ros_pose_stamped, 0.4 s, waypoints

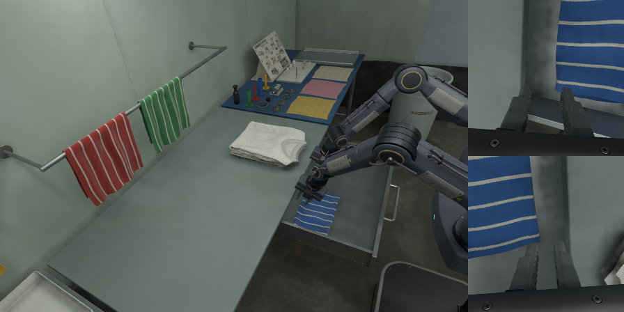R 631 -81 869, 35 8 -93, 93 0 36, 17. L 627 101 870, 36 -10 -93, -93 0 -36, 32. Base. Camera 391 915 1772, 44 -66 -61, -87 -48 -11
right_pose: {position: {x: 0.6308, y: -0.0805, z: 0.8692}, orientation: {x: 0.688, y: 0.701, z: 0.157, w: 0.098}}
right_gripper: {position: 0.0172}
left_pose: {position: {x: 0.6274, y: 0.1009, z: 0.8696}, orientation: {x: -0.688, y: 0.700, z: -0.163, w: 0.095}}
left_gripper: {position: 0.0318}
base: {forward: 0.0000, left: 0.0000, turn_left: 0.000}

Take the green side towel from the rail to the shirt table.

right_pose: {position: {x: 0.6503, y: -0.0904, z: 0.9193}, orientation: {x: 0.639, y: 0.701, z: 0.294, w: 0.114}}
right_gripper: {position: 0.0788}
left_pose: {position: {x: 0.6404, y: 0.1001, z: 0.9204}, orientation: {x: -0.635, y: 0.704, z: -0.301, w: 0.101}}
left_gripper: {position: 0.0797}
base: {forward: -0.0001, left: 0.0000, turn_left: 0.000}
